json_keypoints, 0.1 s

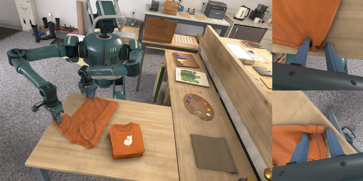R 465 -250 14, 3 6 -100, -66 -75 -7, 36. L 255 -86 15, -5 11 -99, -40 -91 -8, 33. Base. Camera 1180 35 802, -78 16 -61, 11 99 12
{"right": {"points": [460.8, -257.2, 133.7, 483.5, -228.7, 16.0, 446.3, -270.6, 12.1]}, "left": {"points": [260.9, -98.6, 133.8, 244.3, -110.1, 12.6, 265.3, -61.5, 16.8]}, "base": [0.0, 0.0, 0.000]}

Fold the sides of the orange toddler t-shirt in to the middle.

{"right": {"points": [461.2, -257.3, 131.8, 483.8, -228.4, 14.1, 446.6, -270.3, 10.1]}, "left": {"points": [260.4, -99.7, 130.8, 244.2, -110.2, 9.4, 265.3, -61.5, 14.1]}, "base": [0.0, 0.1, 0.000]}
